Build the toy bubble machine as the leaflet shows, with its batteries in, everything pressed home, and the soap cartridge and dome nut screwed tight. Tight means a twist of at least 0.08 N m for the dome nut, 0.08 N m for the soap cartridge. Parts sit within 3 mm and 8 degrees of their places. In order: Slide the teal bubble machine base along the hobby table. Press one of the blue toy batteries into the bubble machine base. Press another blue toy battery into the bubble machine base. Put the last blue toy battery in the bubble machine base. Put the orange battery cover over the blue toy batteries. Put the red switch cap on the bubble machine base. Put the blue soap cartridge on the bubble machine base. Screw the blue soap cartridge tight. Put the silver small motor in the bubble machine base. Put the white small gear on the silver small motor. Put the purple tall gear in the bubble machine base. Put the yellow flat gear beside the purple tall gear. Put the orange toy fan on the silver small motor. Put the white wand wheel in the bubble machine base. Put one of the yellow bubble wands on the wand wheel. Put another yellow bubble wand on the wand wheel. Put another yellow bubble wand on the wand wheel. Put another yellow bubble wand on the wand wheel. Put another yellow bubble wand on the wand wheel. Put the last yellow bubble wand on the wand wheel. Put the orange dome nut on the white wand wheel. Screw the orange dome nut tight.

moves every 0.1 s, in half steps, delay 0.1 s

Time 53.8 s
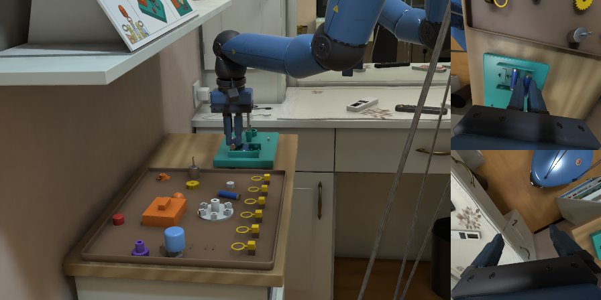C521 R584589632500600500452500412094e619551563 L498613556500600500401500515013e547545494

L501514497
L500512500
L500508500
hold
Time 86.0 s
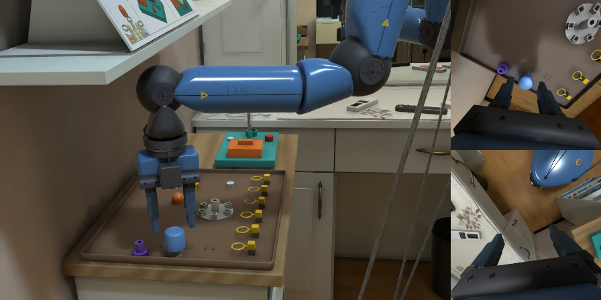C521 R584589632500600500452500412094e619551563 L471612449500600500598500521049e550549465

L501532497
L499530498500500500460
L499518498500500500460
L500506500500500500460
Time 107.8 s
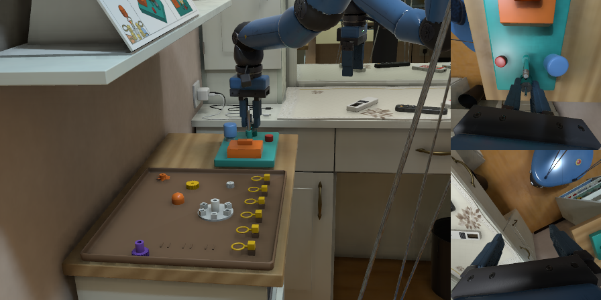C521 R584589632500600500452500412094e619551563 L509613589501600500405501531023e542530521

L499516498
L499516498
hold
L499510498
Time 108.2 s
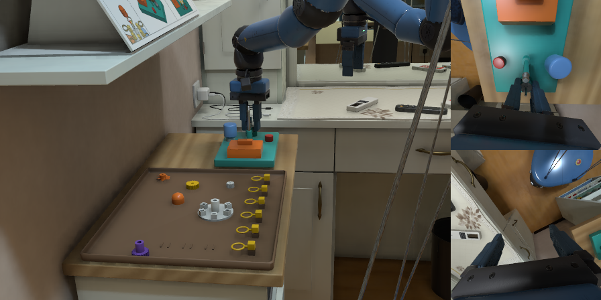C521 R585589632500600500452500412094e619551563 L509615589501600500405501531023e542529522

hold
hold
L499504498
L499500498500500500514
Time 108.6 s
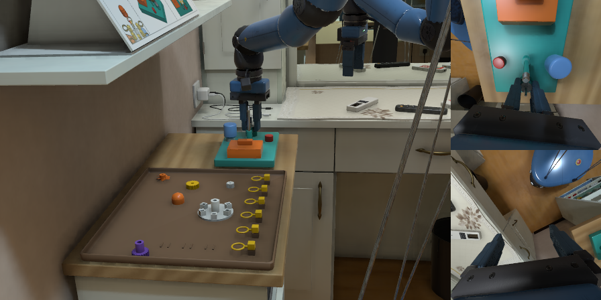C521 R585589632500600500452500412094e619551563 L509615589501600500405501531023e542529522

L499498498500500500506
hold
hold
hold
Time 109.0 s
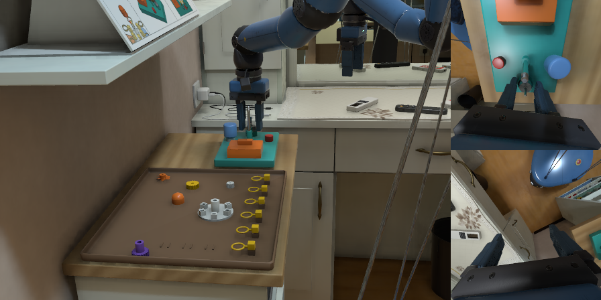C521 R584589632500600500452500412094e619551563 L509614589501600500405501531031e542530521

L502500499
L502498499
L501484502
L501468502
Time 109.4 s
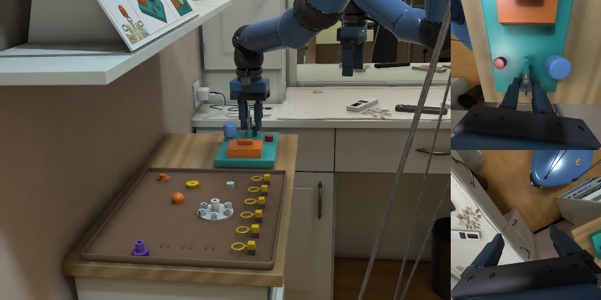C521 R584589632500600500452500412094e619551563 L509614589501600500405501531029e542530521

L509450497
L521438488501500502505
L535446473
L542460458
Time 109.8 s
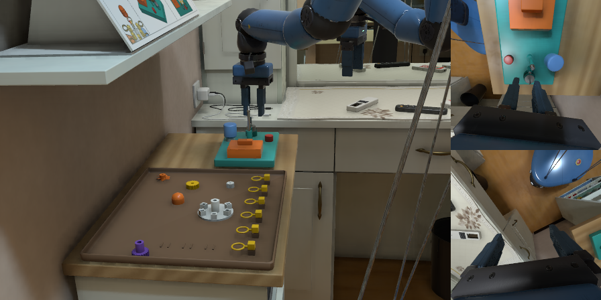C521 R584589632500600500452500412094e619551563 L512603587500600500405500531029e545534516

L536478432
L520492411497500499505
L499502394497500499497
L481506386
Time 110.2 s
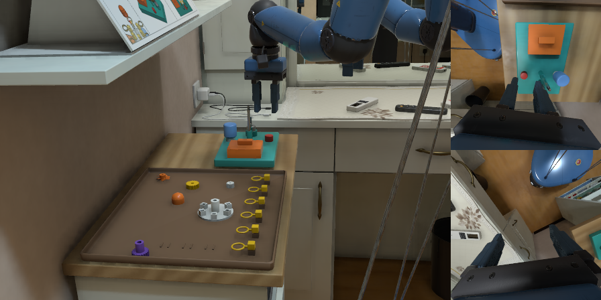C521 R584589632500600500452500412094e619551563 L518598572500600500405500531033e552543502

L470510383500500500500
L463512384
L460516387
L456524392
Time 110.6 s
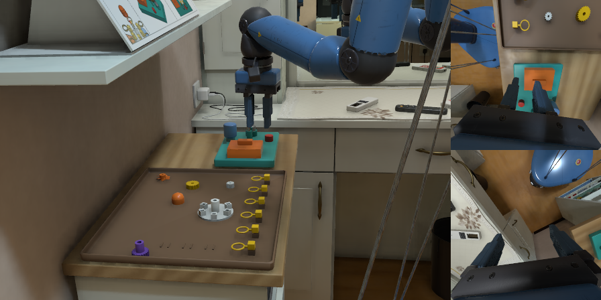C521 R584589632500600500452500412094e619551563 L512600546500600501405500531031e558549483

L452538398
L447548404
L451554420
L457556437
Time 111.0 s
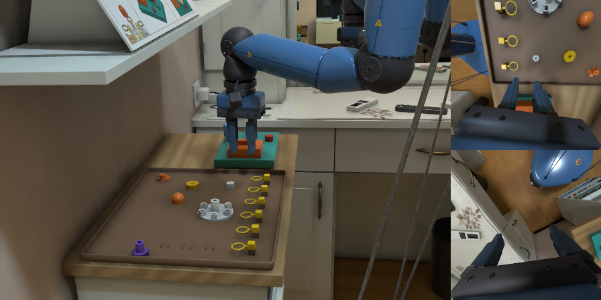C521 R584589632500600500452500412094e619551563 L500610523500600500405500531031e562551473

L469550460
L482538479
L490520491
hold
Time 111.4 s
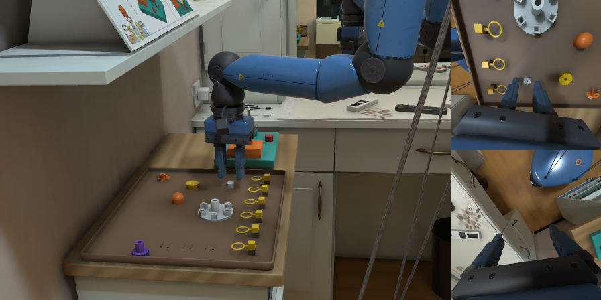C521 R584589632500600500452500412094e619551563 L495619517500600500405500531031e561551473

hold
hold
hold
L500508500
L498518501
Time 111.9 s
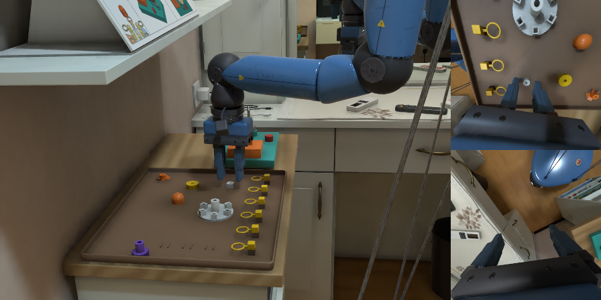C521 R584589632500600500452500412094e619551563 L495619517500600500405500531031e561551473

L498520501
L498518501500500500470
L498512501
L500504500
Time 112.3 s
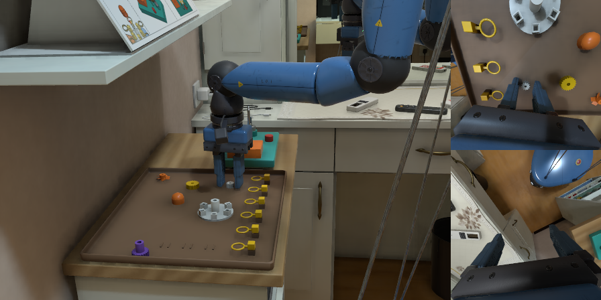C521 R584589632500600500452500412094e619551563 L495623517500600500405500531031e560551473

hold
hold
hold
L500496500
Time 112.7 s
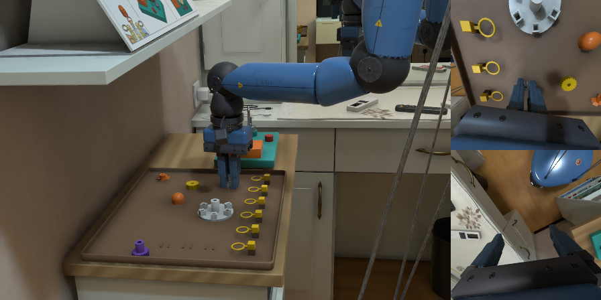C521 R584589632500600500452500412094e619551563 L495623517500600500405500531014e560551474

L501484502
L504466505
L514444516500498500500
L523428530500496500500
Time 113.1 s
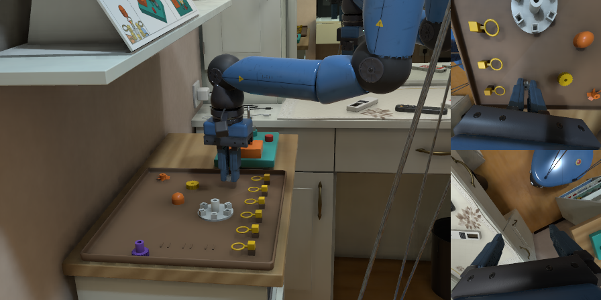C521 R584589632500600500452500412094e619551563 L495618518500600500405500531014e561551473

L533422552499494498500
L538422572499492498500
L534426586499492498500
L529436594501492497500
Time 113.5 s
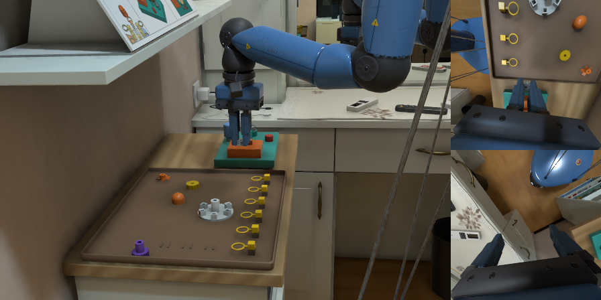C521 R584589632500600500452500412094e619551563 L503601531499600500404500526014e561551475

L515450605502490499500
L506464614500490500500
L501476618500490500500
L499486619502488499500
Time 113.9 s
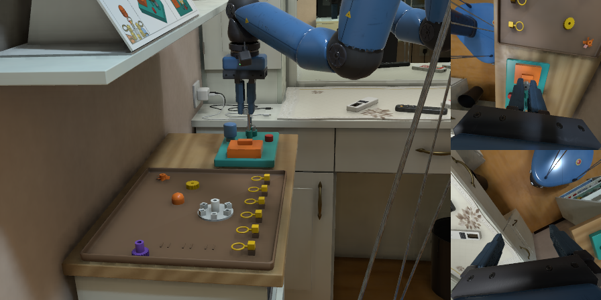C521 R584589632500600500452500412094e619551563 L505591557500600499402500518014e551546493

L503496618502488499500
L507504612502488499500
L512520595502490499500
L516536577503492501500
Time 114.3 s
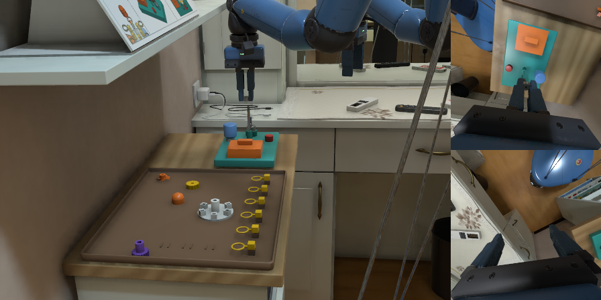C521 R584589632500600500452500412094e619551563 L507592581501600499400501510014e545537511

L513548550
L507552525502498499500
L503544509
L501530502
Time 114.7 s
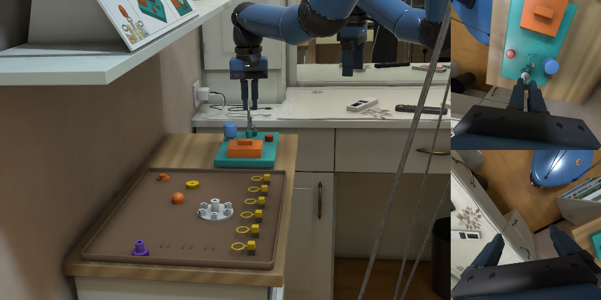C521 R584589632500600500452500412094e619551563 L509602589501600500400501507014e544533517

L500516500
hold
hold
hold
hold
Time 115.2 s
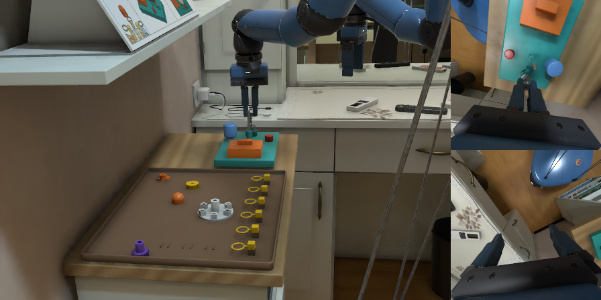C521 R584589632500600500452500412094e619551563 L509605589501600500400500507014e544532518

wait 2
L500502500
L500506500498502501500
L500508500
L500508500
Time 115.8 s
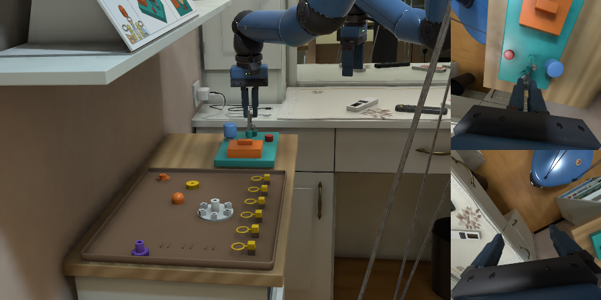C521 R584589632500600500452500412094e619551563 L509606589500600499400500508014e543532519

hold
hold
L500500500
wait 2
L500508500
